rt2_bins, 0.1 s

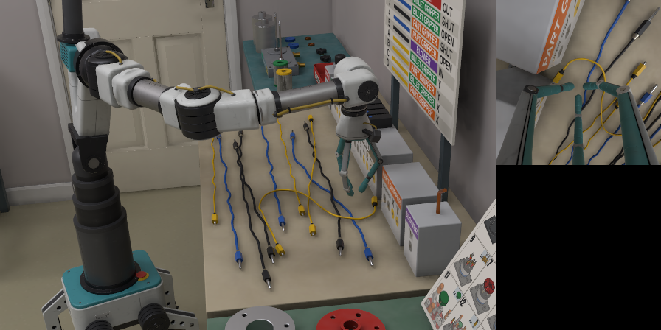R 533 -628 53, 0 0 -100, -92 40 0, 21, tips 0 -17 198, 15 9 198, -14 8 198. Base. Camera -251 -1905 877, 33 83 -45, 91 -40 -6

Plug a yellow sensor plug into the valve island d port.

0 128 128 128 128 128 128 211 128 128 128 128 128 128 128 128 128 128 128 128
